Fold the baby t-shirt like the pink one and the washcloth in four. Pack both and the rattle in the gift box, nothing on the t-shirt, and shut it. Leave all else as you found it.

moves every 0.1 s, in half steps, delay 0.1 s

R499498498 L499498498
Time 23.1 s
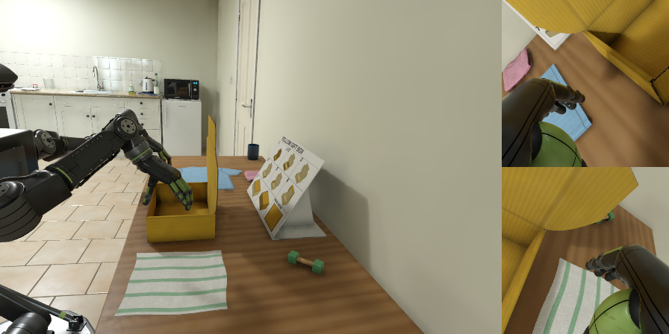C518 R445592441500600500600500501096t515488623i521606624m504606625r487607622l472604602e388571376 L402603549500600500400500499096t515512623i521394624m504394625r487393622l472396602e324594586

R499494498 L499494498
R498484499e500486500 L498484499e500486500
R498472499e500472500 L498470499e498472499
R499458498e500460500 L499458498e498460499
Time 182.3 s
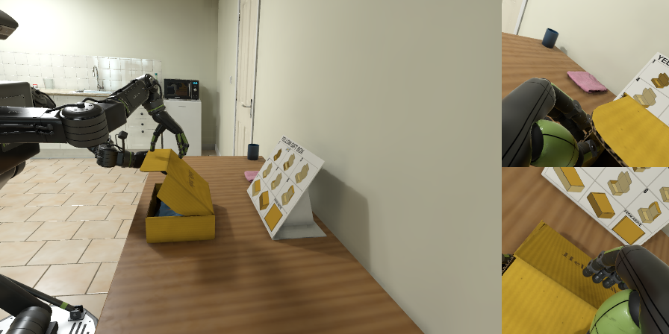C518 R429572501479598495596522520080t515499625i521594626m504595625r488595622l472596607e402538425 L426593526591538486479516404000t516463624i521446626m504449625r488454621l472451610e337587572

hold
R496508493 Lt500491497i499508497
R493518490e502506486 Lt500497499i500503499
R494518492 Lt500501500i500499500m500499500r500499500l500499500
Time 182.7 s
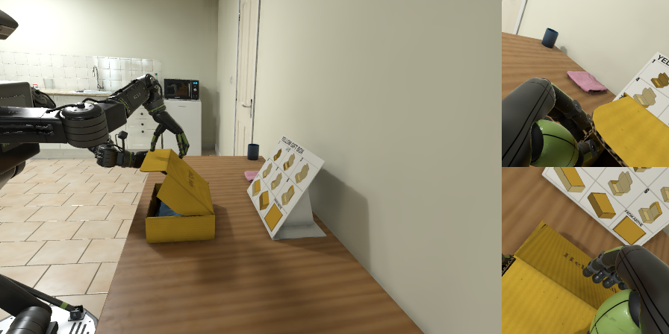C518 R429572501479598495595522520080t515499625i521594626m504595625r488595622l472596607e402539424 L426593526591538486479515404000t516463624i521446626m504449625r488454621l472451610e337587572

R495510494 L495498496t500503500i500497500m500496500r500496500l500496500
L475496493t500505500i500495500m500494500r500494500l499495500e484514499
L453492489t499517500i500483499m500485500r499476501l499478501e470524497
L439490488t499514500i500485499m500481500r499479501l500478500e463524500
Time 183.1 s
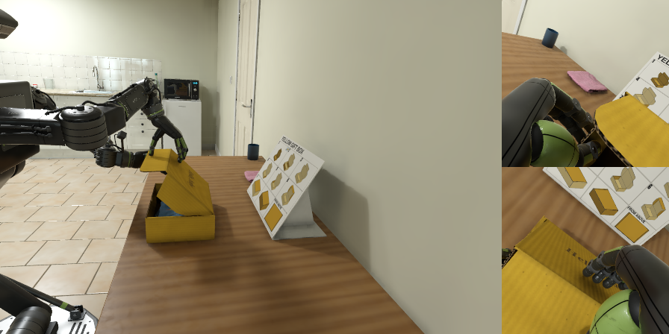C518 R429575500479598495595522520080t515499625i521594626m504595625r488595622l472596607e402540423 L424593525591539486478515404006t516466624i521443626m504446625r488451620l472448610e336587571

L439490495500502500500t499510500i500487500r500485500e455520506
L454484522502512509500i500495500r501492500l501492499e447488539
L470478547501522517500r501495500l501497499e441442574
L481474565502528521500e434404591
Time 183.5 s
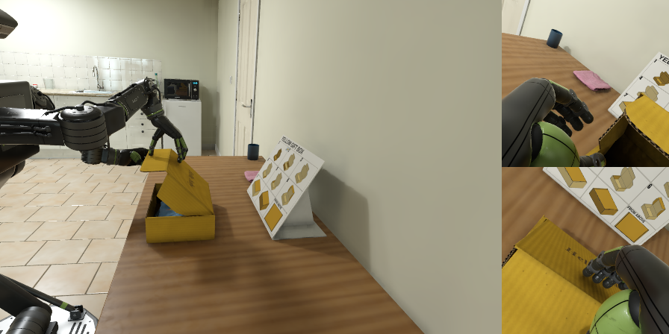C518 R429575500479598495595522520080t515499625i521594626m504595625r488595622l472596607e402540423 L412591526589541483474515405037t515479624i521427626m504428625r487431621l472426610e326590574

Rt499500500 L488474569502530521500e429386588
L500482558505532518500e435392566
L510488545508532515500
L517496534511532512500
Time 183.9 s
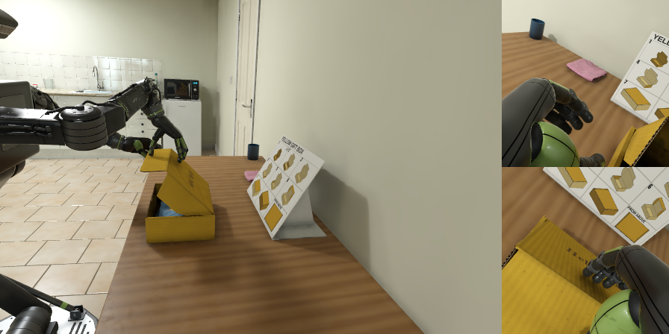C518 R429575500478598495595522520080t515499624i521594626m504595625r488595622l472596607e402540423 L409588539577554465452512413037t515479625i521427625m504427625r488427621l473425609e312568592

L522504525514532508500
L528508517517534505500
L530512511518534503500
L533514508518532503500
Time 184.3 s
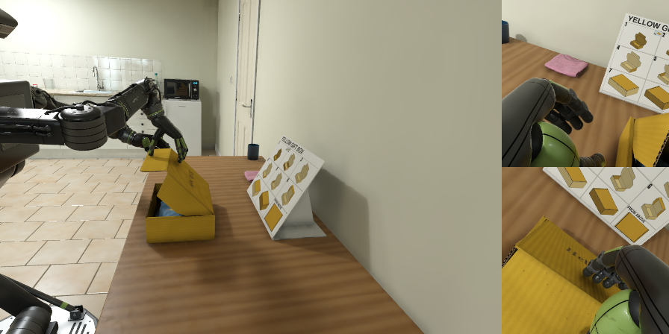C518 R429575500478598495595522520080t515499624i521594626m504595625r488595622l472596607e402540423 L414589545562563454432516429037t515479625i521427625m504427625r488427621l473425609e307558596

L534516506518532503500
L536514504518532503500
L536510504518532503500
Rt501500500 L534510504518534503500
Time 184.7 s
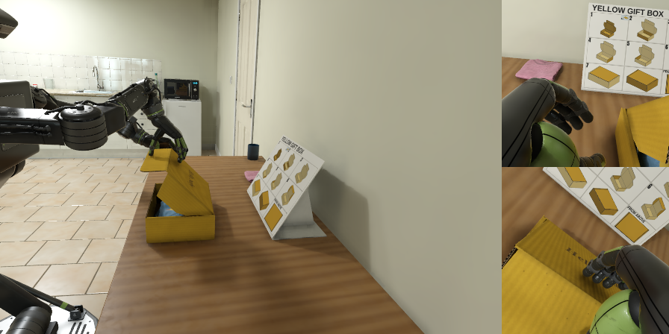C518 R429575500478598495595522520080t515499624i521594626m504595625r488595622l472596607e402540423 L421593546549571449416521450037t515479625i521427625m504427625r488427621l473425609e310556596

L532512503518532503500
L532512503516530503500
Rt500501500 L532512503516530503500
L530510505516528503500
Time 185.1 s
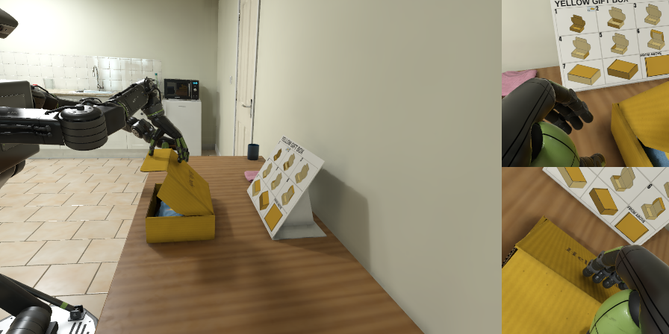C518 R429575500479598495595522520081t515499624i521594626m504595625r488595622l472596607e402539423 L428596548535578448407524474037t515479625i521427625m504427625r488427621l473425609e319551595

L527508506516526503500
L528508504516526503500
L529510500516530501500
L528510498515530500500
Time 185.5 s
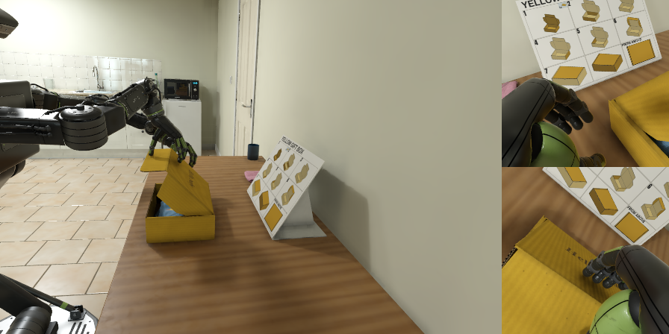C518 R429575500479598495595522520080t515499624i521594626m504595625r488595622l472596607e402539423 L434599549523584451403524495037t515479625i521427625m504427625r488427621l473425609e329548593

L516504496510518501500
hold
hold
hold
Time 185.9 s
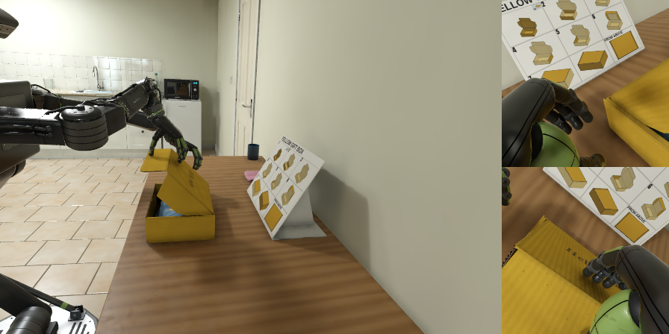C518 R429575500478598495595522520080t515499624i521594626m504595625r488595622l472596607e402539423 L438601550516588455403523511037t515479625i521427625m504427625r488427621l473425609e334552590

hold
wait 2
R499498496 L499496496
hold
hold
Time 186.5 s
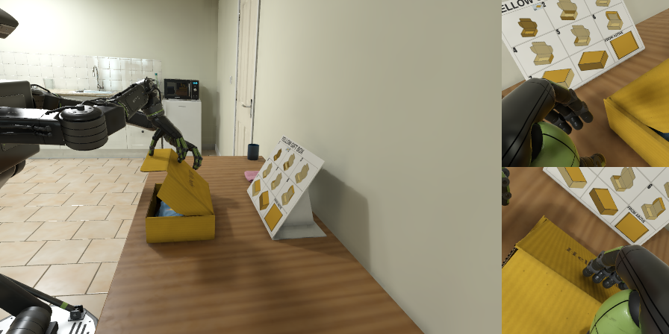C518 R429575500478598495595522520080t515499624i521594626m504595625r488595622l472596607e402539423 L438601549516588455403523510037t515479625i521427625m504427625r488427621l473425609e334552590

R499500498
Lt500502500i500498500m500498500r500498500l500498500
L515496500505508504500t500514500i500486500m500486500r500487500l500487500
R499500498t499501500 L537496502510522507500t500525500i500475500m500475500r500476500l500478497
R499502498 L554506495514528508500t501524500i500475500m500475501r500478501l500476494
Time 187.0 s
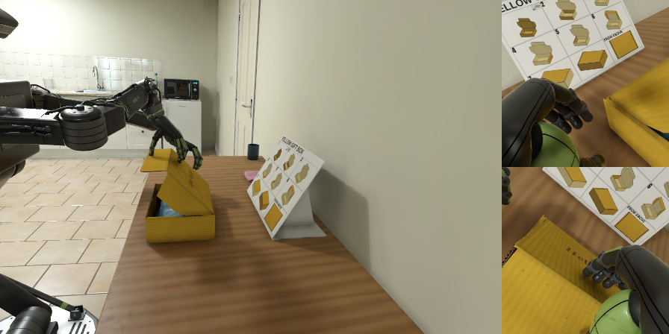C518 R429575500479598495595522520080t515499624i521594626m504595625r488595622l472596607e402540422 L439601550514589456403522513044t515482625i521424625m504424625r488424621l473421609e336552589

L558522481514528508500t501517499m500481499r500483500
L546538463511520505500t500510498r500491500
L530550448i500497499m500496499r500493499
Rt499501500 L514552446
